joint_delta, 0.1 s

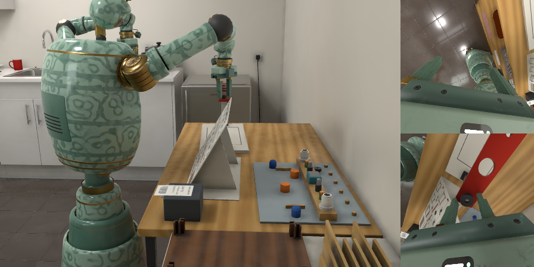R joints 132 31 -131 91 145 -84 162, 525 -210 263, 0 0 -100, 100 -6 0, 43. L joints 145 60 -116 115 157 -118 91, 395 295 369, 0 0 -100, 0 -100 0, 110. Torso joints 330. Base. Camera -787 -1381 609, 68 68 -28, 71 -71 -2

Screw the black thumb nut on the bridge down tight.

R500500500499500499500498 L499500500500499501499500 B500500500
